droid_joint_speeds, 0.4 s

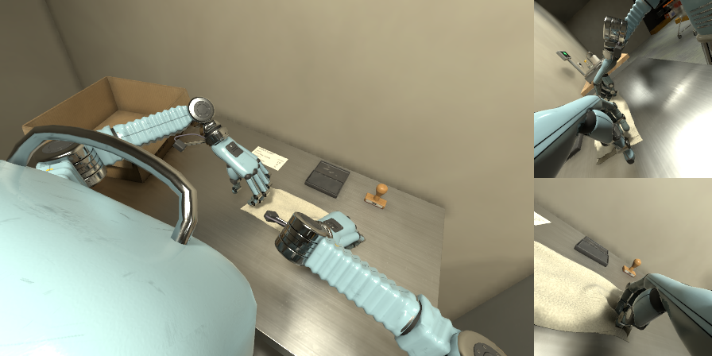R joints 70 43 -59 121 26 -109 94, 554 -80 917, 3 0 -100, 94 -34 2, 3, tips 16 81 125, 25 100 126, 6 101 126, -11 98 123, -28 101 106. L joints 65 65 -45 79 122 -78 -67, 543 177 942, 0 5 -100, 0 100 5, 40, tips 16 -61 128, 24 -117 128, 7 -118 127, -11 -118 122, -28 -121 107. Torso joints 331. Camera 135 -91 1462, 66 33 -68, 51 -85 9

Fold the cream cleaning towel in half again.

[0.00, -0.02, -0.05, 0.03, -0.08, -0.03, 0.03, 0.95, -0.001, -0.013, 0.006, 0.001, 0.008, 0.002, 0.000, 0.005, 0.002, 0.000, 0.006, 0.000, 0.002, 0.007, 0.000, 0.00, 0.00, 0.00, 0.00, 0.00, 0.00, 0.00, 0.63, 0.000, 0.000, 0.000, 0.000, 0.000, 0.000, 0.000, 0.000, 0.000, 0.000, 0.000, 0.000, 0.000, 0.000, 0.000, 0.000]
